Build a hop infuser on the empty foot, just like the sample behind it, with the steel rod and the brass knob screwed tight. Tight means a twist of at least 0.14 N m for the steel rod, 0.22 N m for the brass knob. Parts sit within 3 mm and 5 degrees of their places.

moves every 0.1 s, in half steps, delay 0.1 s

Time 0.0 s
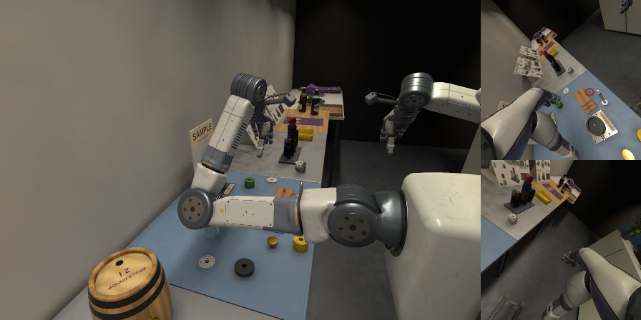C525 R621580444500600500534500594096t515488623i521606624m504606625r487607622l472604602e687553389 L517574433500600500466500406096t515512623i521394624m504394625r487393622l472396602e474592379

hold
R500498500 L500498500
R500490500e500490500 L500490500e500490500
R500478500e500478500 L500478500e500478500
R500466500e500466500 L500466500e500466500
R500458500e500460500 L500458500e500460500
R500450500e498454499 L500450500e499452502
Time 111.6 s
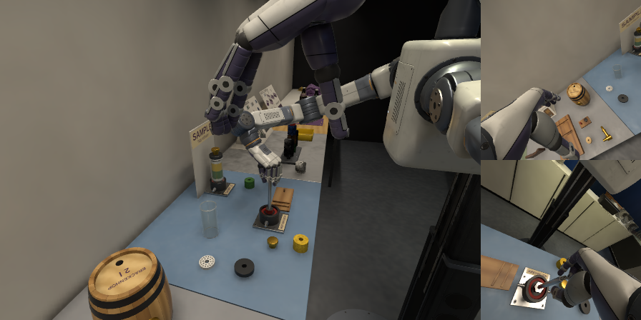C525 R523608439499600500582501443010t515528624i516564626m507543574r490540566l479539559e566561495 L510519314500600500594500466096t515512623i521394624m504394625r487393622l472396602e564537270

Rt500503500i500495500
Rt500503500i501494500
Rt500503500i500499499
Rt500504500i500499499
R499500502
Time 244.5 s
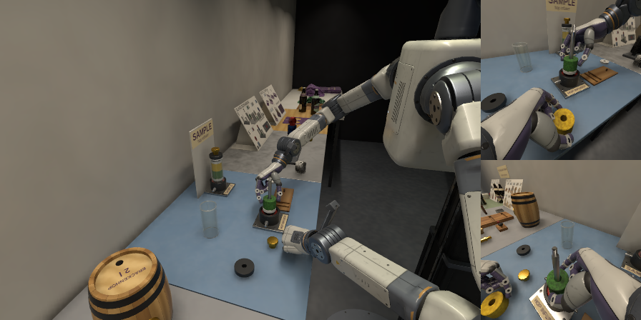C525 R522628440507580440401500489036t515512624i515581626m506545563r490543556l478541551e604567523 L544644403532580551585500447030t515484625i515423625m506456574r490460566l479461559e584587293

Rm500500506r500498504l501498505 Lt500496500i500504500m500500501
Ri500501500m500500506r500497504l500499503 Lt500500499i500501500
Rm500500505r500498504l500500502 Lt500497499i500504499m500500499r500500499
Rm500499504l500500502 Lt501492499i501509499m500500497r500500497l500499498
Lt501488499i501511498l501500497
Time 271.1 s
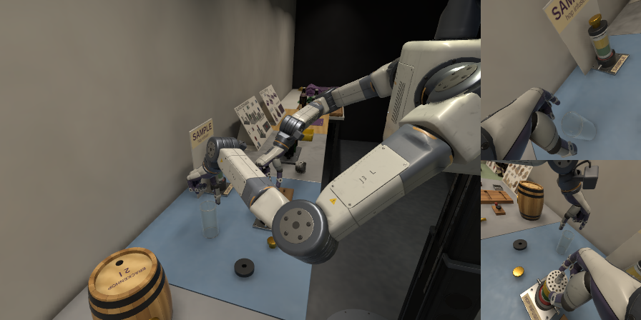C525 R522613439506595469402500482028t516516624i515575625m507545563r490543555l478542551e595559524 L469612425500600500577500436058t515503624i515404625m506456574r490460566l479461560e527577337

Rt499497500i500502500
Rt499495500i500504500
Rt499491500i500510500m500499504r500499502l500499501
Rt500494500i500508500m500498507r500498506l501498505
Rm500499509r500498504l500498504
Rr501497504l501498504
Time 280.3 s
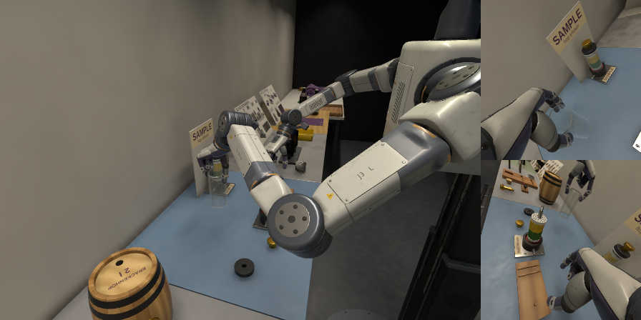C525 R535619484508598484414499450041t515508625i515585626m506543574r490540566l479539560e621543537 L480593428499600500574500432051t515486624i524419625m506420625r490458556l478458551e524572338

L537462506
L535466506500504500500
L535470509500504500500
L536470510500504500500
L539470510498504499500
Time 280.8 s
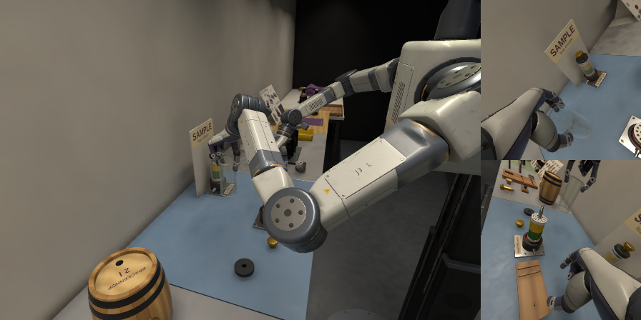C525 R535619484508598484414499450041t515508625i515585626m506543574r490540566l479539560e621543537 L489584430499600499572500430051t515486624i524419625m506420625r490458556l478458551e522571340

L542468512498504499500
L545470515500504500500
L546474513500504500500
L548480512501504498500
L549482510501504498500
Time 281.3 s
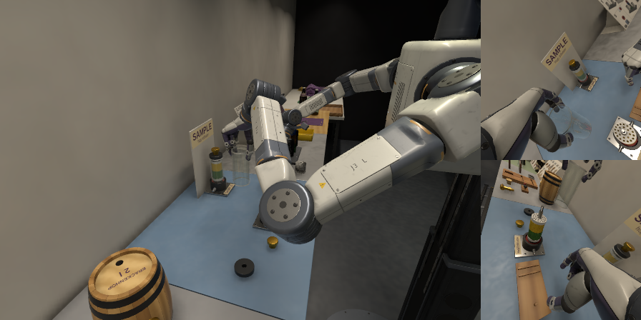C525 R535619484508598484414499450041t515508625i515585626m506543574r490540566l479539560e621543537 L501577433499600499569500428051t515486624i524419625m506420625r490458556l478458551e521570344

L551486512500504500500
L551486514500506500500
L549490513498506499500
L546494510
L542500507
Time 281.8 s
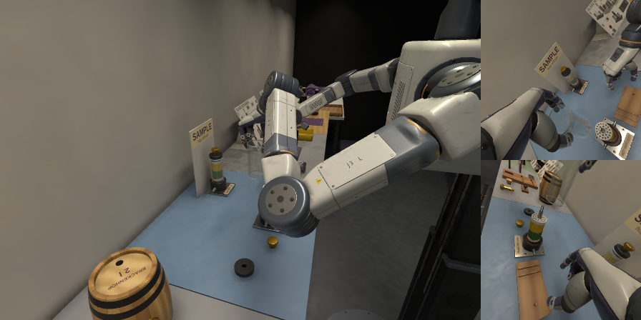C525 R535619484508598484414499450041t515508625i515585626m506543574r490540566l479539560e621543537 L513574436500600499566500425051t515486624i524419625m506420625r490458556l478458551e522571349

L536504504500502500500
L532504506
L528502508500502500500
L520502507
L512500505
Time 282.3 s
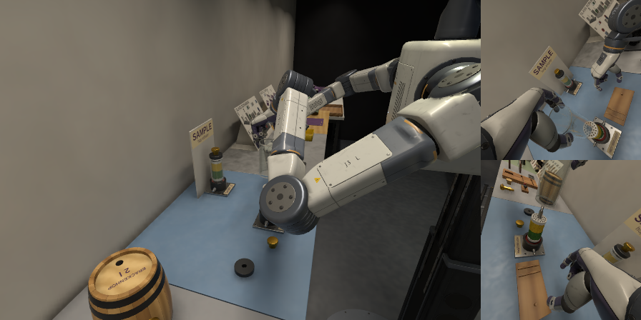C525 R535619484508598484414499450041t515508625i515585626m506543574r490540566l479539560e621543537 L522574438500600499565500424051t515486624i524419625m506420625r490458556l478458551e523572352

hold
hold
hold
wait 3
L499502502
L499506502
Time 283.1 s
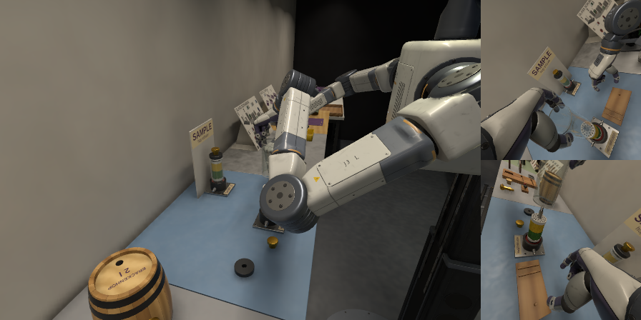C525 R535619484508598484414499450041t515508625i515585626m506543574r490540566l479539560e621543537 L523574439500600499565500424051t515486624i524419625m506420625r490458556l478458551e523572353

L500510500
L500512500
L497510500
L497510500
L500510500
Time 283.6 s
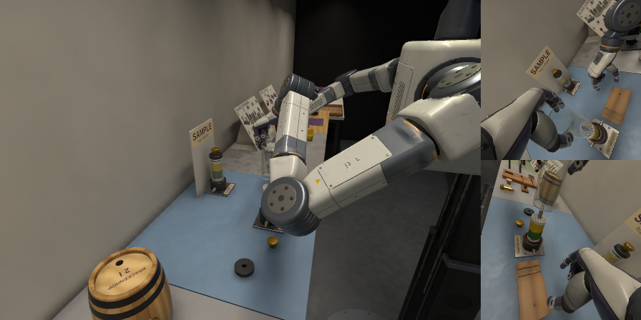C525 R535619484508598484414499450041t515508625i515585626m506543574r490540566l479539560e621543537 L522577439500600499565500424051t515486624i524419625m506420625r490458556l478458551e524574352

L500512500
L500512500
L500510500
L500510500
L498512499
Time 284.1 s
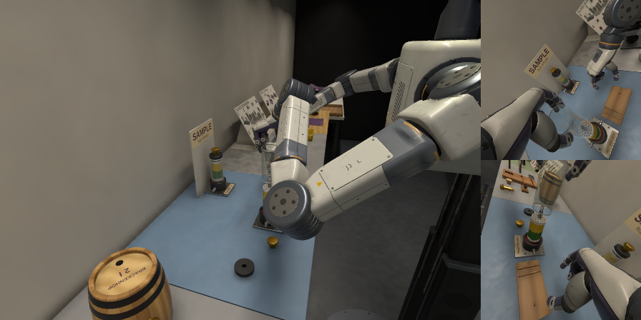C525 R535619484508598484414499450041t515508625i515585626m506543574r490540566l479539560e621543537 L522580439500600499565500424051t515486624i524419625m506420625r490458556l478458551e525575351

L498512499
L500510500
L502510501
L502510501
L500512500
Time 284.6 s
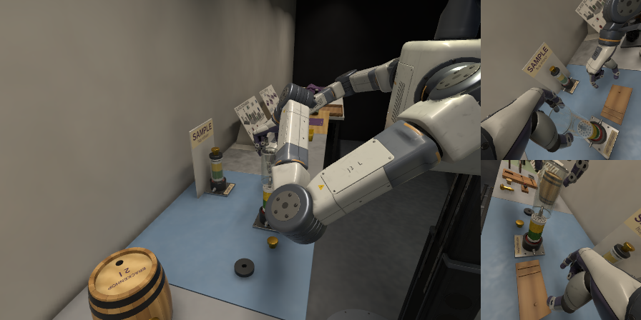C525 R535619484508598484414499450041t515508625i515585626m506543574r490540566l479539560e621543537 L522583439500600499565500424051t515486624i524419625m506420625r490458556l478458551e526576349

L500512500
L500512500
L500510500
L500508500
Lt502485498r500499499
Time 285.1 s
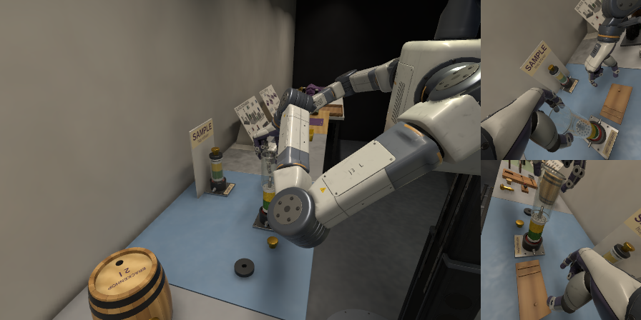C525 R535619484508598484414499450041t515508625i515585626m506543574r490540566l479539560e621543537 L522586439500600499565500424051t515486624i524419625m506420625r490458556l478458551e527578348

hold
hold
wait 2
L503500500
L504502498
L505504497
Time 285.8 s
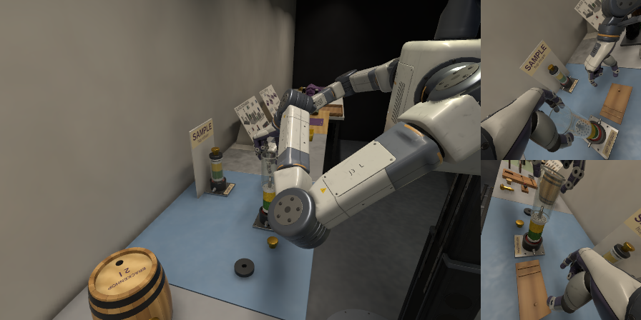C525 R535619484508598484414499450041t515508625i515585626m506543574r490540566l479539560e621543537 L523586439500600499565500424051t516486624i524419625m506420625r490457556l478458551e527578348

hold
L501502498
L500502500
L500504500
L500508500
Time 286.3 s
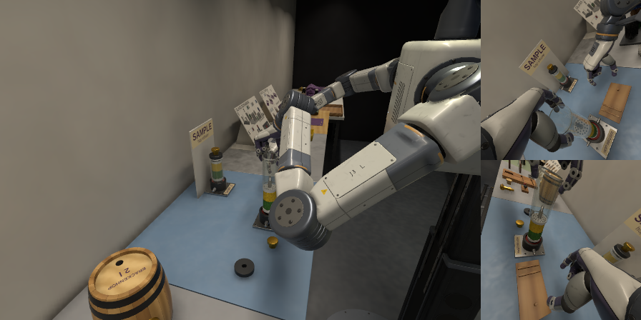C525 R535619484508598484414499450041t515508625i515585626m506543574r490540566l479539560e621543537 L523587438500600499565500424051t516486624i524419625m506420625r490457556l478458551e527578347

L498510499
L497510500
L497510500
L500512500t500485498
L501512498
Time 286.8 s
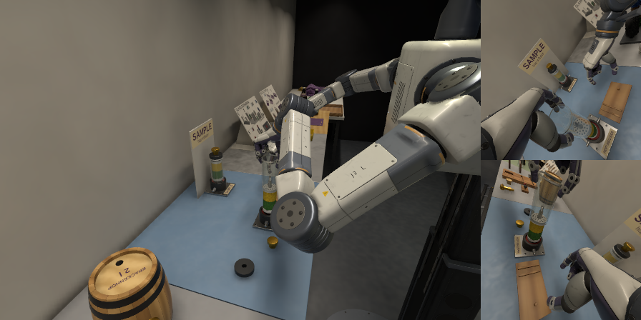C525 R535619484508598484414499450041t515508625i515585626m506543574r490540566l479539560e621543537 L523590438500600499565500424051t516486624i524419625m506420625r490457556l478458551e528579346

L503512500
L503512500
L502512501e500498494
L499512502
L500510500
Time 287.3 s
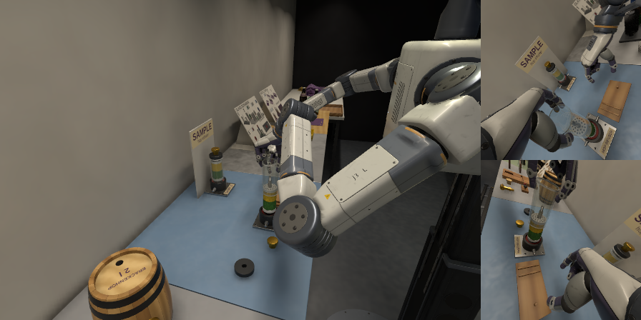C525 R535619484508598484414499450041t515508625i515585626m506543574r490540566l479539560e621543537 L523593438500600499565500424051t516486624i524419625m506420625r490457556l478458551e529580345

L501510498
L500508500
L502510501
L502512501
L502512501
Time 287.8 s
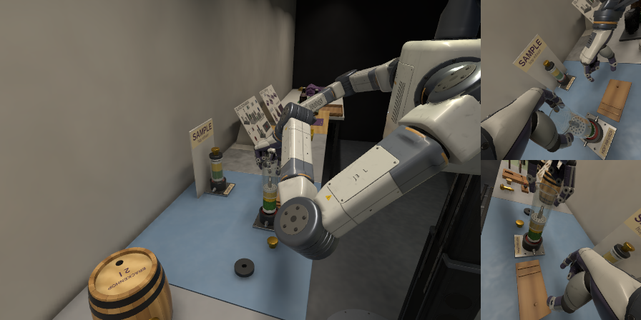C525 R535619484508598484414499450041t515508625i515585626m506543574r490540566l479539560e621543537 L523596439500600499565500424051t516486624i524419625m506420625r490457556l478458551e530581344

L499512502
L499510502
L497510500
L498510499
L498512499
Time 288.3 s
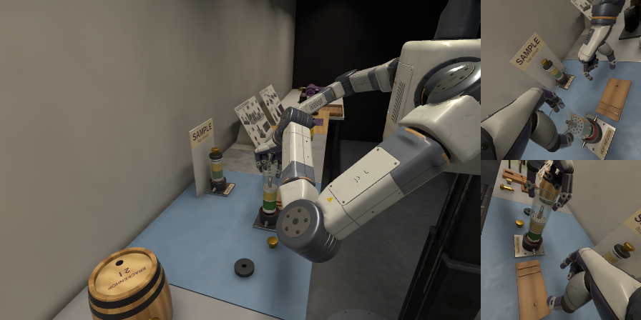C525 R535619484508598484414499450041t515508625i515585626m506543574r490540566l479539560e621543537 L523599439500600499565500424051t515486624i524419625m506420625r490457556l478458551e531582343

L501510498
L501510498
L501510498
L500512500t499485498m501508498
L500514500
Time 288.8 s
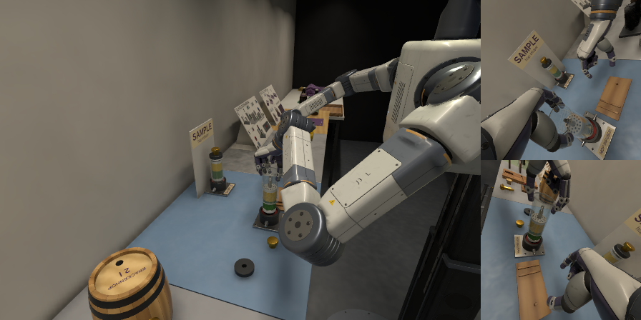C525 R535619484508598484414499450041t515508625i515585626m506543574r490540566l479539560e621543537 L523602438500600499565500424051t515486624i524419625m506420625r490457556l478458551e532583342

L500512500
L500512500
L501510498
L501512498
L500510500
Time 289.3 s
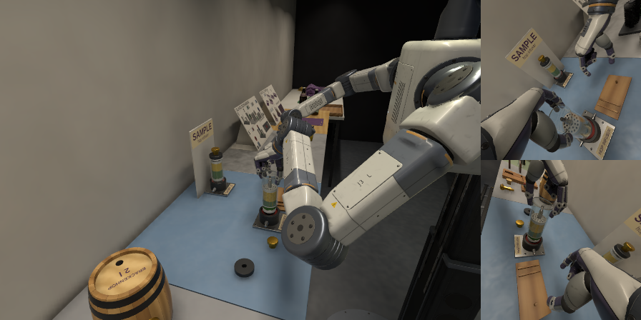C525 R535619484508598484414499450041t515508625i515585626m506543574r490540566l479539560e621543537 L523605438500600499565500424051t514486624i524420625m507419625r490457556l478458551e533584341

L500510500t502485498
L500510500
L500512500
L500512500
L501510498
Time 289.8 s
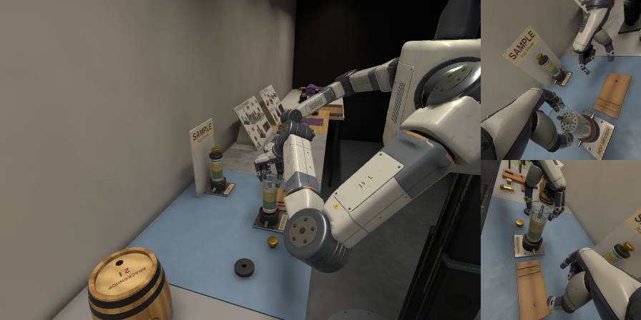C525 R535619484508598484414499450041t515508625i515585626m506543574r490540566l479539560e621543537 L523608438500600499565500424051t515486624i524419625m507420625r490457556l478458551e534585340

L500510497
L498512499
L500512500
L500508500
L500504500
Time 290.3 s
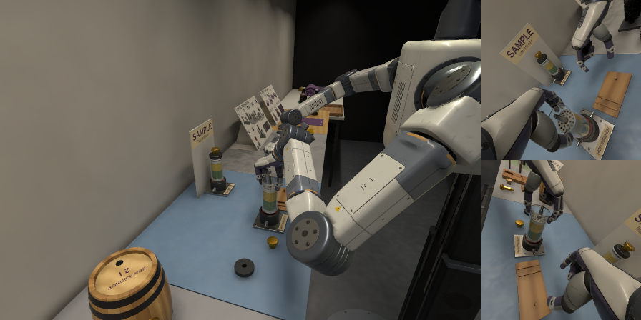C525 R535619484508598484414499450041t515508625i515585626m506543574r490540566l479539560e621543537 L523611438500600499565500424051t515486624i524419625m507420625r490457556l478458551e535586339

hold
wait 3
L500500500
L502504501
L502506501
hold
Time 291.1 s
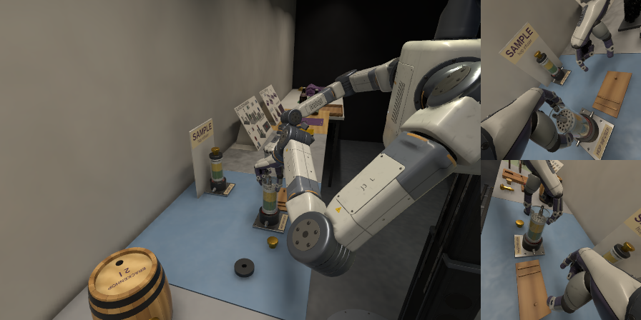C525 R535619484508598484414499450041t515508625i515585626m506543574r490540566l479539560e621543537 L523612438500600499565500424051t515486624i524419625m507420625r490457556l478458551e535586339

L500502500
L499504502
L499504502
L499502502t502485498m499508498
L500502500
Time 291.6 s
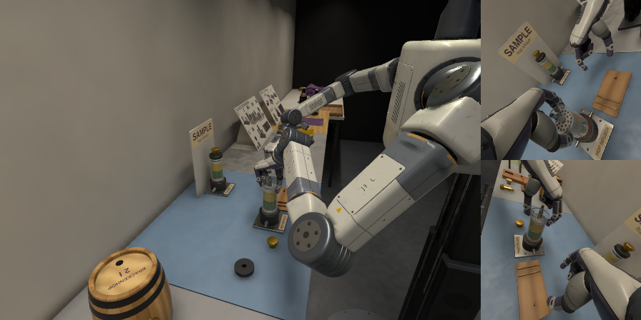C525 R535619484508598484414499450041t515508625i515585626m506543574r490540566l479539560e621543537 L523613439500600499565500424051t515486624i524420625m507420625r490457556l478458551e536586340

L500504500
hold
L498502499
L500504500
hold
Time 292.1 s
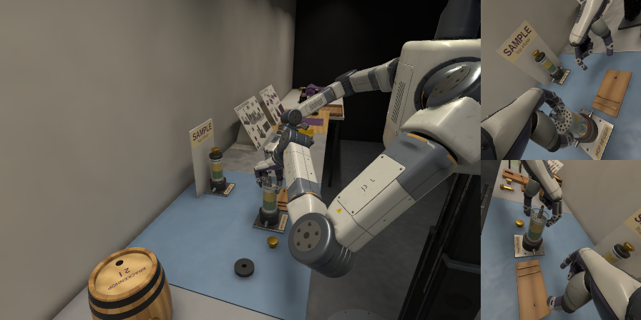C525 R535619484508598484414499450041t515508625i515585626m506543574r490540566l479539560e621543537 L523614438500600499565500424051t516486624i524419625m506420625r490457556l478458551e536586339

L503502500
L501504498
hold
L500500500
hold
hold
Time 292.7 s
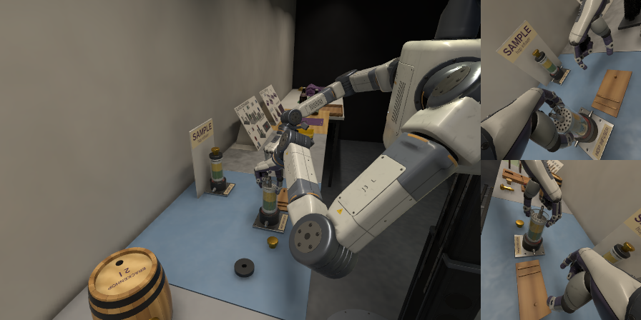C525 R535619484508598484414499450041t515508625i515585626m506543574r490540566l479539560e621543537 L523614438500600499565500424051t516486624i524420625m506420625r490457556l478458551e536587339

hold
Lt500485498i499507500m501508499
hold
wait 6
Lt499486498i499507499m500507498
Lt500494500i499503500m500503500
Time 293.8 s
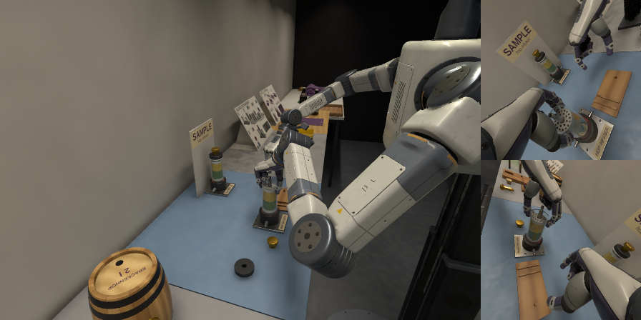C525 R535619484508598484414499450041t515508625i515585626m506543574r490540566l479539560e621543537 L523614438500600499565500424051t516486624i524419626m506420625r490457556l478458551e536587339

Lt500501500i500499500m500499500
Lt501503500i500497500m500497500
Lt501504500i500495500m500496500
Lt500513500i500488500m500488500r500501502l500501501
Lt500511500i500491500m500490500r500502506l501502505
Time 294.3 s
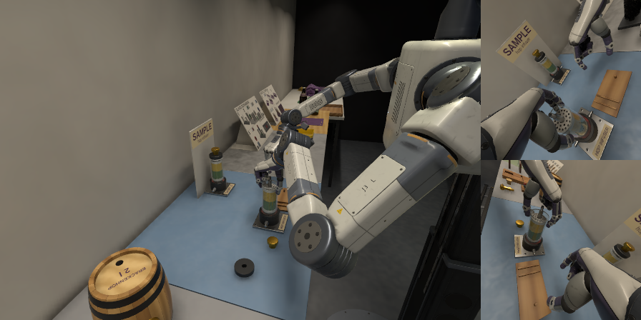C525 R535619484508598484414499450041t515508625i515585626m506543574r490540566l479539560e621543537 L523614438500600499565500424059t516490625i524415626m506416625r490457556l478458551e536587339

Lt499507500m500494500r500501505l501503505
Lr500501503l501502505
Lr500500502l500500503
Lr500500502l500500502
L500488500r500500502l500500502
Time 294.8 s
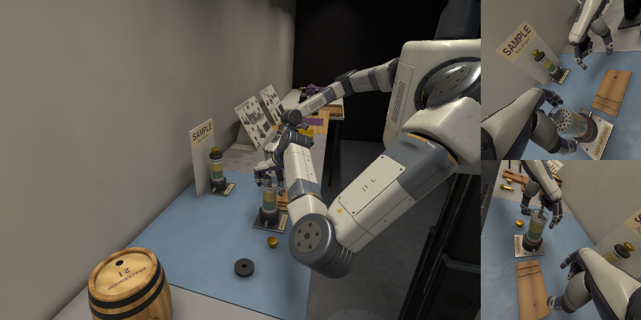C525 R535619484508598484414499450041t515508625i515585626m506543574r490540566l479539560e621543537 L523614438500600499565500424077t515499625i524407626m506407625r490459562l478460558e536587339

L501472498t500501500i500499500m500499500r500500502
L500456500r500500502
L502448501t500501500m500498500r500500502l500500501
L502448501t500501500i500499500
L500452503r500501501
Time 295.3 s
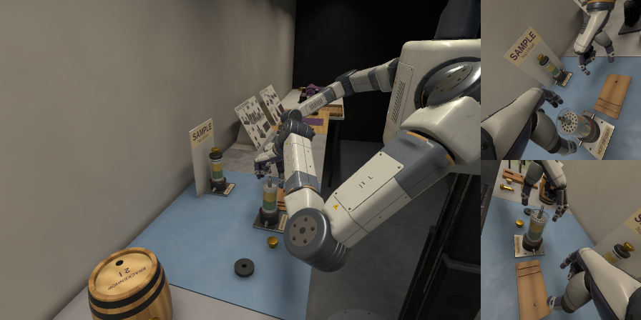C525 R535619484508598484414499450041t515508625i515585626m506543574r490540566l479539560e621543537 L523603438499600499565500424079t515500625i524406626m506406625r490459565l478461559e533584342

L500466503
hold
hold
hold
L496496489
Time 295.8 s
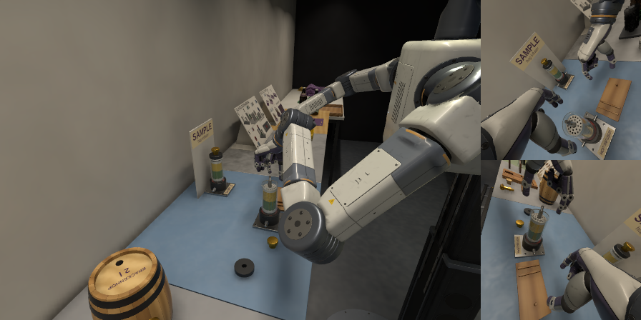C525 R535619484508598484414499450041t515508625i515585626m506543574r490540566l479539560e621543537 L523599439500600499565500424080t515501625i524406626m506406625r490460566l478461559e531583344

L491492477
L484488463
L479490453
L473496443
L471504436
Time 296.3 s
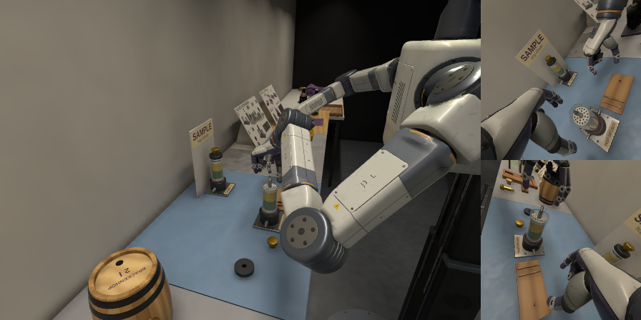C525 R535619484508598484414499450041t515508625i515585626m506543574r490540566l479539560e621543537 L519597429500600499565500424080t515501625i524406626m506406625r490460566l478461559e531581333

L469508434500502500500e506480421
L468514433
L466518435
L468524436
L471530436
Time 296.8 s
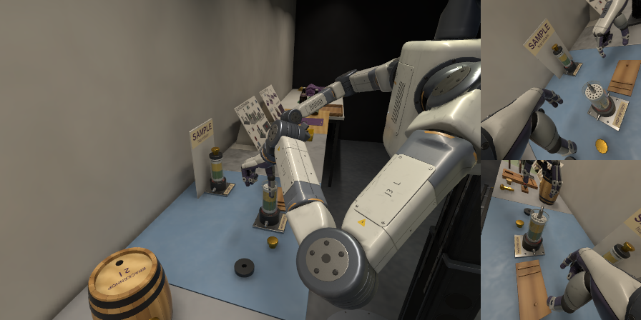C525 R535619484508598484414499450041t515508625i515585626m506543574r490540566l479539560e621543537 L511601412500600499564500423080t515501625i524406626m506406625r490460566l478461559e535576314

L471536436
L474540438
L477542444
L482546448
L482548453
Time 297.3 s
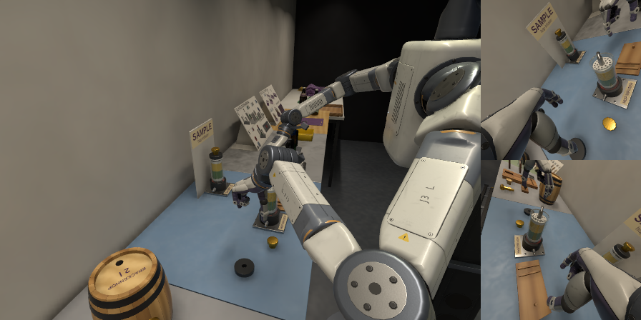C525 R535619484508598484414499450041t515508625i515585626m506543574r490540566l479539560e621543537 L505611396500600499564500423080t515501625i524406626m506406625r490460566l478461559e543571298

L479550456
L478552461
L481560463
L486566467
L488564471
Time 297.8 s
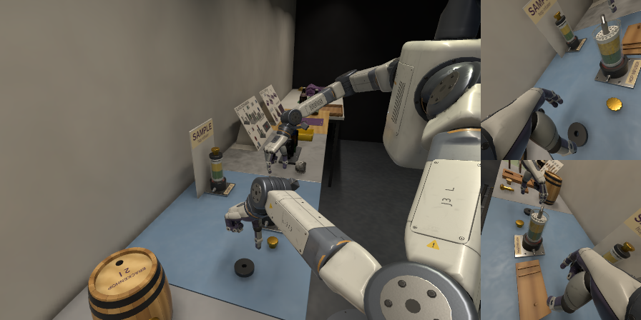C525 R535619484508598484414499450041t515508625i515585626m506543574r490540566l479539560e621543537 L500626386500600499564500423080t515501625i524406626m506406625r490460566l478461559e548569292

L490558478
L493548484
L495536490
L497520495
hold
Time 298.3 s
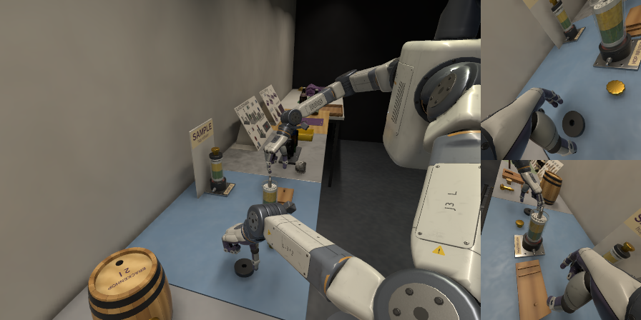C525 R535619484508598484414499450041t515508625i515585626m506543574r490540566l479539560e621543537 L498637383500600499564500423080t515501625i524406626m506406625r490460566l478461559e550571292

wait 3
L500502500t500498500m500501500
L500508500t500493501i500503500m500504500r500500499l501500499
L500510500501500498500t500498500i500501500m500502500r500499500l501500500
L500512500t500494500i500503500m500504500r500499498l500500498
L500512500t500502500i500499500m500501500r500500501l500500501
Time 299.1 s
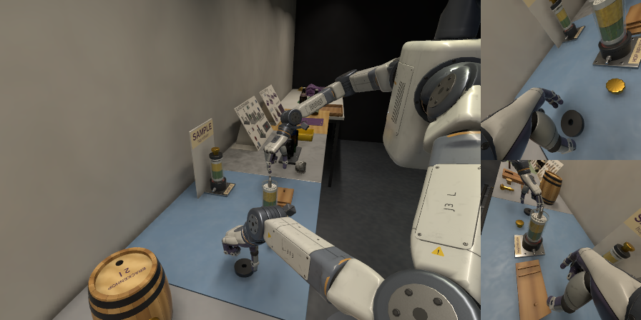C525 R535619484508598484414499450041t515508625i515585626m506543574r490540566l479539560e621543537 L498638382500600500564500423074t515497625i524407626m506408625r490460565l479461559e551572292

L502512501t500496500i500503500m500504500r500500499l500500499
L500512500t500503500i500500499m500499500r500500501l500500501
L500512500t500502499m500498500r500500501
L500512500i500499500m500499500
L502512501t500496500i500502501m500503500r500500499
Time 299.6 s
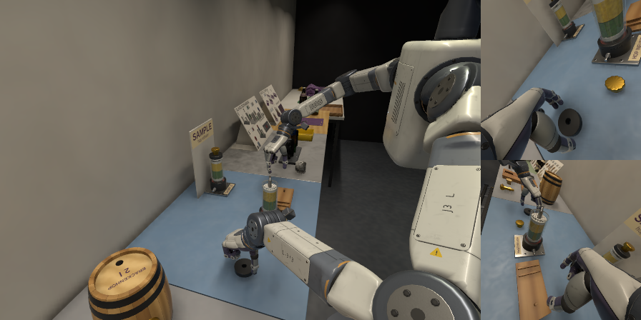C525 R535619484508598484414499450041t515508625i515585626m506543574r490540566l479539560e621543537 L498641383500600500564500423074t515497625i524409625m506409625r490460566l479461559e551573293

L502512501t500499500i500501500m500501500r500500501
L500512500i500501500r500500501
L500512500r500500501
L500512500t500500499i500501500m500501500
L499512502t500499500m500501500
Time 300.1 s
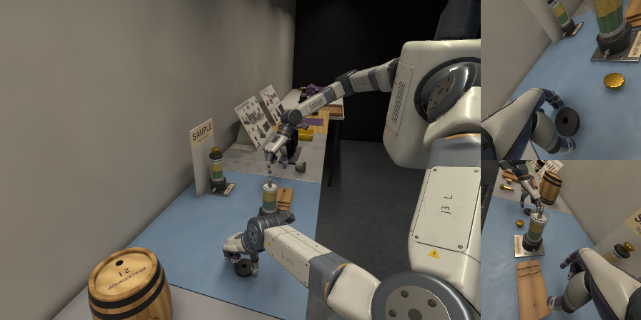C525 R535619484508598484414499450041t515508625i515585626m506543574r490540566l479539560e621543537 L498644383500600500564500423071t515496624i524410625m506410625r490460566l479461559e551574294

L497512500
L497512500
L500508500
hold
hold
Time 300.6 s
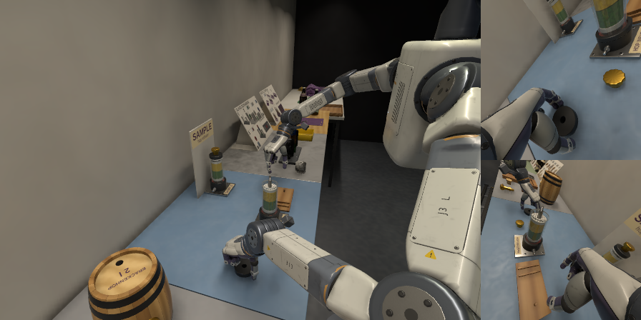C525 R535619484508598484414499450041t515508625i515585626m506543574r490540566l479539560e621543537 L498647383500600500564500423069t515495624i524411625m506411625r490460566l479461559e552575295

hold
Lt500499500m500501500
L502500501t500495500i500503500m500502500r500500499
Lt500496500i500505500m500505500
Lt500499500i500501500m500501500
Lt500494500i500504500m500504499r500500499l500500499
Lt500496500i500505500m500505500r500500501l501500500
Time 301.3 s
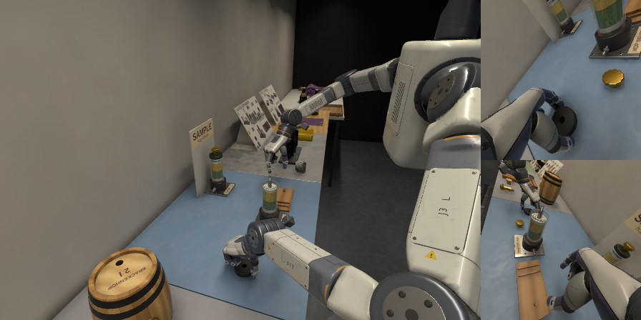C525 R535619484508598484414499450041t515508625i515585626m506543574r490540566l479539560e621543537 L498647383500600500564500423062t515491625i524414625m506414625r490460565l478461559e552575295

Lt500496500r500500501
Lt500496500i500505500m500505500l500500501
Lt500499500i500501500m500501500
Lt500493500i500503500m500502500r500500499l500500499
Lt501487499i500505500m500505499r500500497l500500497
Lt501485498i499506499m500506498l501500497
Li499507499m500507498r500500497
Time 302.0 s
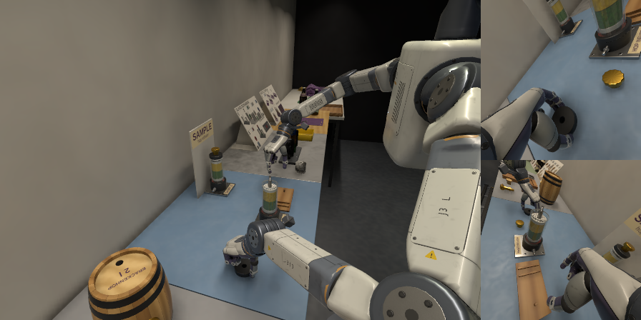C525 R535619484508598484414499450041t515508625i515585626m506543574r490540566l479539560e621543537 L498647383500600500564500423053t515487625i524419625m506419625r490460564l479461557e552575295

Lt501485498i499509499m500508498r500500497l501499498
Lm500508499l500500498
Lr500500497l500500498
Lr500500497l500500498
hold
Lr500499497l500499498
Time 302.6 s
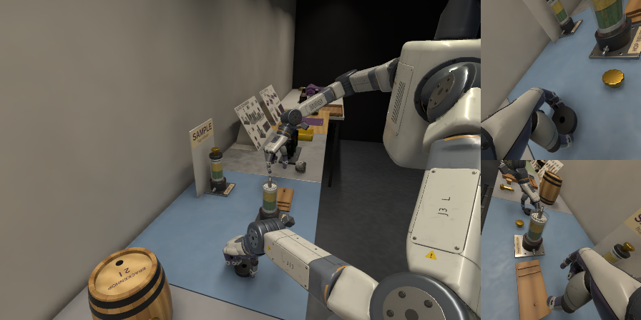C525 R535619484508598484414499450041t515508625i515585626m506543574r490540566l479539560e621543537 L498647383500600500564500423052t515487624i524419625m506419625r490460559l479460553e552575295

hold
hold
L500488500r500499499l500499499
L500476500
L500462500
L502454504r499499499
